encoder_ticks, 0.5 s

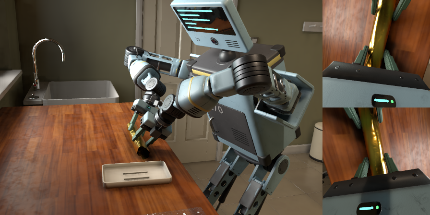R joints 135 45 -114 136 -131 60 24, 471 -119 35, 58 27 -77, 82 -23 53, 46. L joints 144 22 -125 114 -112 26 -4, 503 -19 34, 34 -54 -77, -81 24 -53, 46. Torso joints 392. Camera 1014 936 495, -51 -81 -29, -85 52 4
3584,2564,746,3596,554,2729,2322,46,3684,2294,625,3347,776,2341,1999,46,392

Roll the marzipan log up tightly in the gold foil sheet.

3605,2577,757,3520,777,2652,2197,42,3652,2283,681,3242,1170,2429,1671,43,393
